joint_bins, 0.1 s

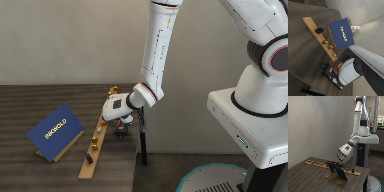R joints 18 37 132 50 -44 -38, 506 -250 54, -12 -45 -88, 95 -31 3, 19, tips 22 38 176, 22 95 178, 9 61 94, -14 58 84, -31 57 76. Torso joints 583. Camera 541 451 663, -18 -81 -56, -97 25 -5

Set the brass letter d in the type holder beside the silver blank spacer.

138 127 125 118 133 126 40 128 128 128 128 128 128 128 128 128 128 128 128 128 128 128 128
